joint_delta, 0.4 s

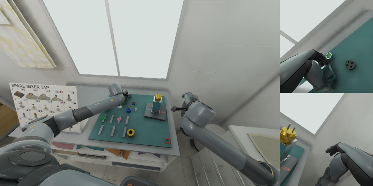R joints 25 51 -46 132 0 -83 72, 549 -142 166, 35 -3 -94, 93 -10 35, 96, tips 17 -13 122, 29 106 123, 6 107 125, -18 107 121. L joints 26 56 -42 104 27 -64 59, 615 278 29, 0 1 -100, -99 -16 0, 60, tips 17 -9 124, 27 -85 125, 6 -85 124, -13 -40 67. Torso joints 637. Base. Head 15 43. Camera 131 21 598, 71 19 -68, 26 -97 0

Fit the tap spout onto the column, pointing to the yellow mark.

Rt500500500i500500500m500500500r500500500 L499500500500500500500491t500496500i500505500m500505500r500500500 B500500500
